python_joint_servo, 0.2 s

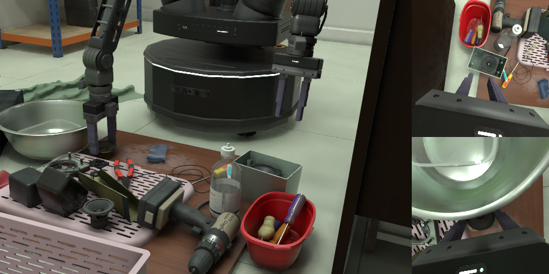R joints -16 82 -31 78 26 27 77, 545 -165 48, 0 0 -100, -100 1 0, 78. L joints 12 36 -17 105 -6 21 -26, 518 378 234, 21 -2 -98, -7 -100 0, 40. Torso joints 12. Camera 1575 595 615, -85 -35 -39, -40 92 3
right.servo_j([-0.277, 1.435, -0.546, 1.360, 0.446, 0.477, 1.345])
right.gripper.move(0.078)
left.servo_j([0.207, 0.629, -0.299, 1.838, -0.097, 0.364, -0.449])
left.gripper.move(0.040)
torso.move(0.012)

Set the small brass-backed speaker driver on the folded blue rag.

right.servo_j([-0.278, 1.435, -0.548, 1.358, 0.445, 0.480, 1.347])
right.gripper.move(0.068)
left.servo_j([0.209, 0.629, -0.297, 1.837, -0.096, 0.364, -0.451])
